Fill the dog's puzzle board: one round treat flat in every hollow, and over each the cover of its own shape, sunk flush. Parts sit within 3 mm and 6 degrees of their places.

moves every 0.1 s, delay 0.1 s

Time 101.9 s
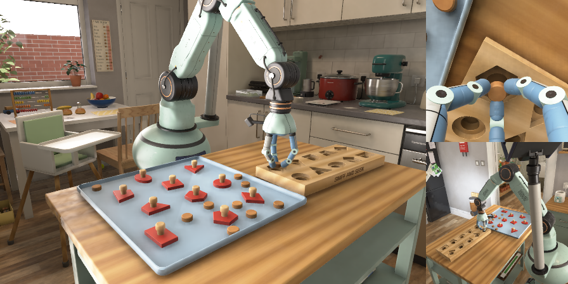C515 R549576464500600500581500559020t500482646i516509646m485509646e505454512

R500502500
R500500500500500500500
R500500500
Rt500506497i493496497m507495497
Rt500502499i497499499m502498499
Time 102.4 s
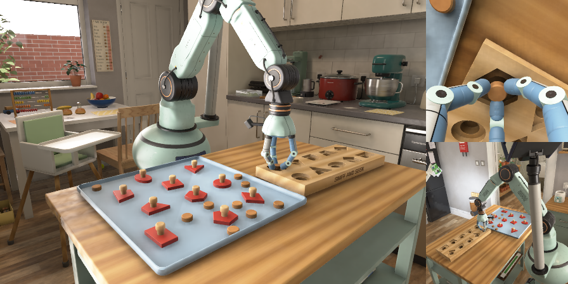C515 R548577464500600500581500558020t500482646i516509646m485509646e506454512

Rt500499500i501501500m499501500
Rt500497500i503502500m498502500
Rt500497500m498502500
Ri502501500
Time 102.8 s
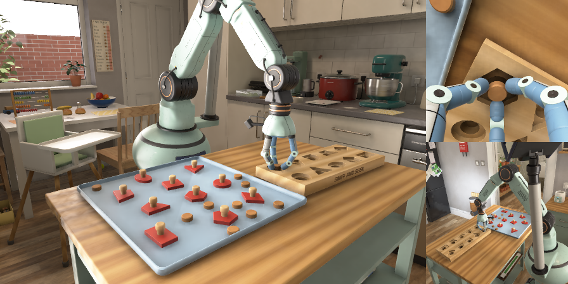C515 R548577464500600500581500558025t500480646i518511646m483510646e506454512

Rt500498500
Ri501500500m499500500
Rm499500500
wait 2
R500495500
R500489500
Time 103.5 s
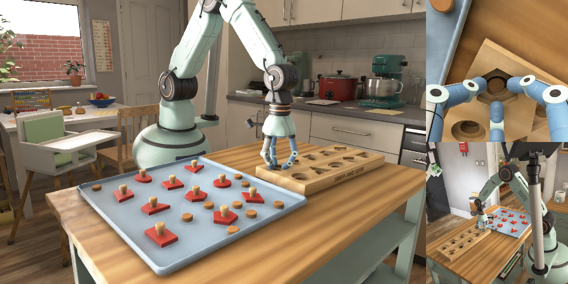C515 R548577464500600500581500558028t500478646i519511646m481511647e506454512

R496482500
R490479499500499500500t500499500i501501500m499501500
R478483497500498500500
R468489496500498500500t500498500i502501500m498501500
